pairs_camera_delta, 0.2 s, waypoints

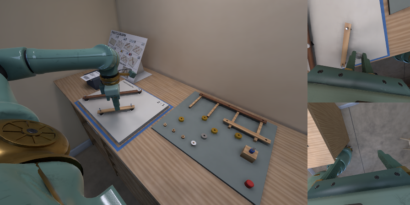R 536 291 -22, 0 77 64, 73 44 -53, 110. L -160 14 555, 0 77 63, 23 62 -75, 18. Base. Camera 1310, 0 -77 -63

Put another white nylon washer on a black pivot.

R: position x=+0 y=+0 z=+0 rotation rx=+0.0 ry=+0.0 rz=+0.0 | L: position x=-53 y=-12 z=+15 rotation rx=+0.2 ry=+0.0 rz=+0.1 grip=-18
